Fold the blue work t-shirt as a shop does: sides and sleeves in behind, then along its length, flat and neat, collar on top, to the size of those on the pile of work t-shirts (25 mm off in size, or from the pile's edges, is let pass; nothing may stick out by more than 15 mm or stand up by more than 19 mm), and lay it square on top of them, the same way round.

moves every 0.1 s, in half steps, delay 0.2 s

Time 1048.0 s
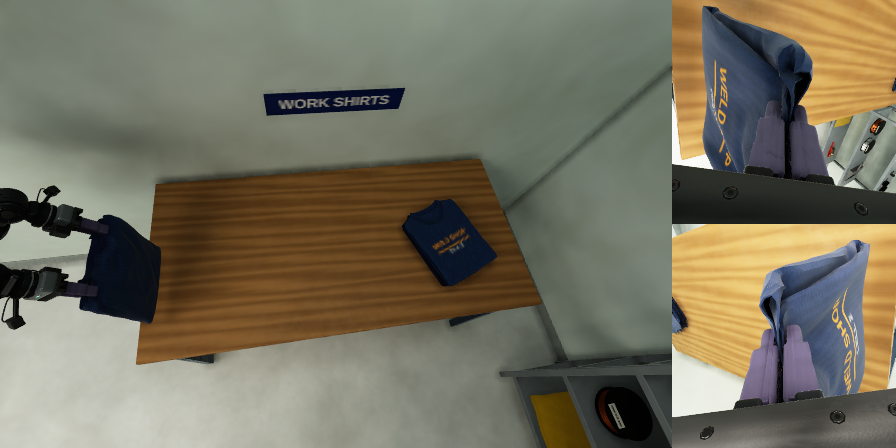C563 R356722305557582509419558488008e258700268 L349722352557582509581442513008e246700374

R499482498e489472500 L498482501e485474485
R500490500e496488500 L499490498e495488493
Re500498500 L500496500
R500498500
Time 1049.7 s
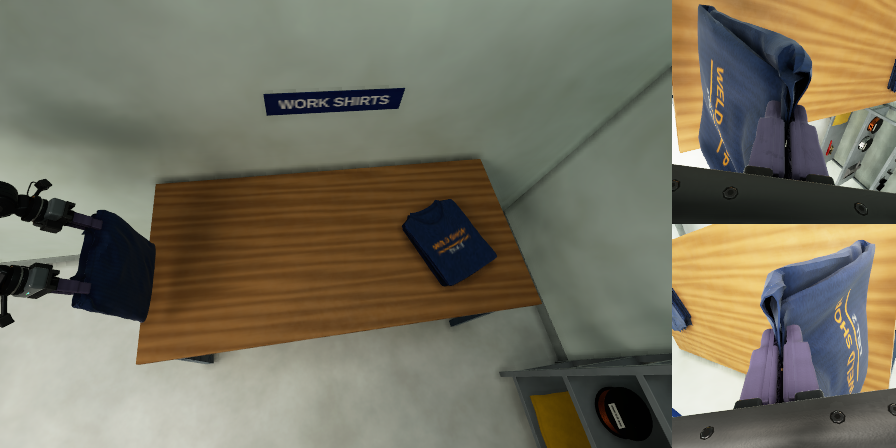C563 R356716306557582509419558488008e256694268 L349717352557582509581442512008e244695372

hold
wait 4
Re520504470
Re541506436
Re548504426
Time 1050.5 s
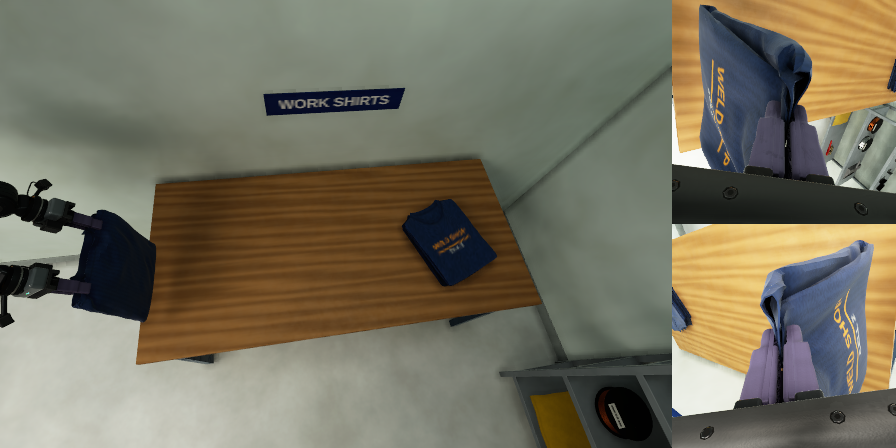C563 R356716306557582509419558488008e258694265 L349717352557582509581442512008e244695372

Re547498429
Re542494433
Re534492441
Re527490446
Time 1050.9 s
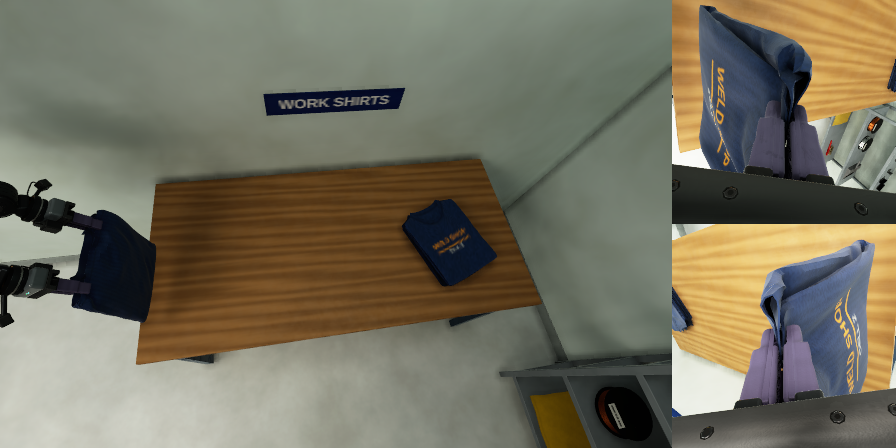C563 R356717306557582508419558488008e268694250 L349717352557582509581442512008e244695372

R501498502e522490452
Re514492460
Re509494464
Re504494468
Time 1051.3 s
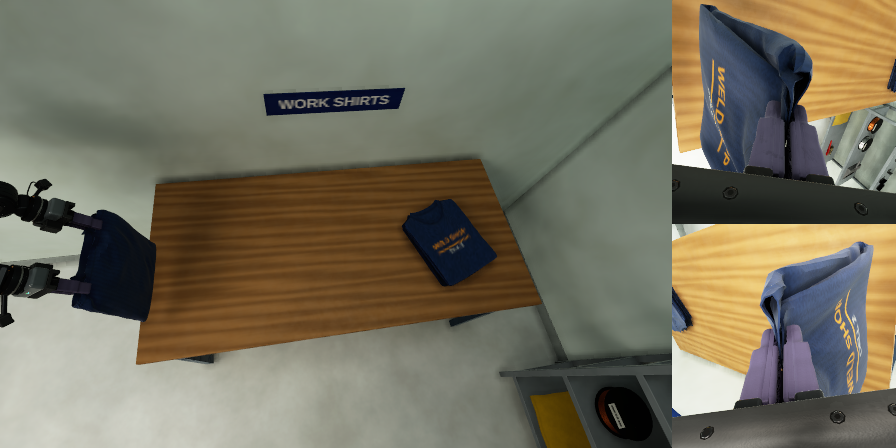C563 R356716306557582508419558488008e274691239 L349717352557582509581442513008e243695372

Re501494471
Re500496474
Re499496477
Re498496479
